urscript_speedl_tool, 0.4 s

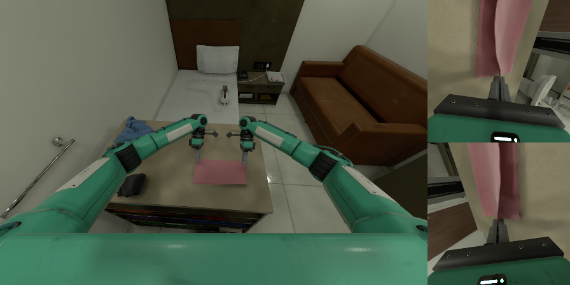R 162 649 401, -5 76 -65, 5 65 76, 2. L -88 647 417, -5 76 -64, -5 -65 -76, 2. Base. Head 0 50. Camera 1504, 0 77 64, 100 0 0

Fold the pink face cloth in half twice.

speedl(in_tool([0.010, 0.051, 0.024, 0.15, 0.00, 0.00]), a=5) # right
rq_move(255) # right
speedl(in_tool([-0.012, -0.050, 0.023, -0.16, 0.00, 0.00]), a=5) # left
rq_move(255) # left
set_base([0.000, 0.000, 0.000])
set_head([0.00, 0.00])
